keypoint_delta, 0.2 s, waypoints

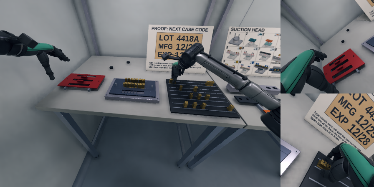R 201 344 512, 0 100 0, 9 0 100, 16, tips 15 25 124, 15 69 126, 6 43 74, -10 40 66, -22 39 60. L -356 221 415, 3 97 24, -10 24 -97, 96, tips 15 12 123, 21 -106 124, 4 -106 125, -13 -107 122, -28 -104 102. Base. Camera 372, 1 67 74, 100 -1 0

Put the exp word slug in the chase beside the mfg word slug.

R500500500501500506500500494t500504500i500495500m500500500r500500500l500500500 B500500500
